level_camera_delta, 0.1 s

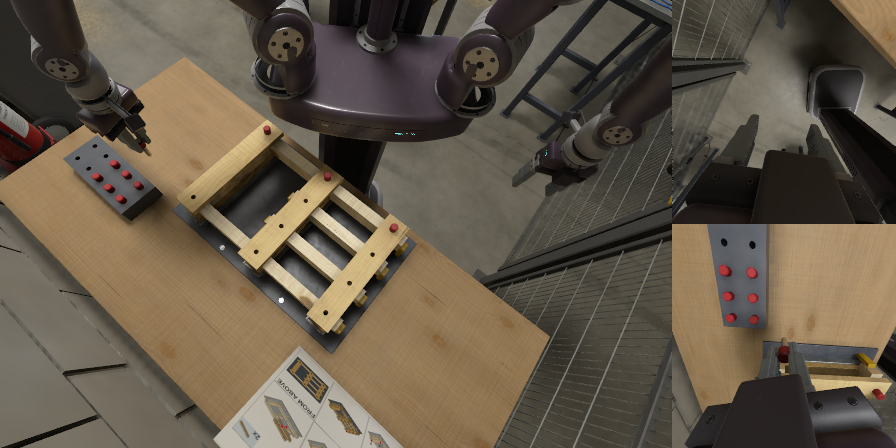R -388 593 403, -1 100 0, 42 1 91, 16. L 510 612 343, 0 100 0, -96 0 26, 69. Base. Camera 768, 7 93 35, 100 -7 0

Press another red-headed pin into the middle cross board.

R556498486500500499484 L500500500500500500500 B500500500
